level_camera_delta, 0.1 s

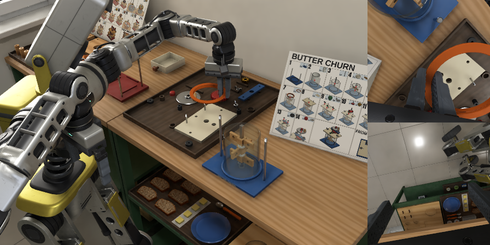R -259 638 747, 0 100 0, -71 0 70, 110. L 77 756 1212, 0 100 0, -96 0 29, 10. Base. Camera 970, -4 58 81, 100 7 0

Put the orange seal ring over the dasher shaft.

R500500500 L527490469500500499490 B500500500
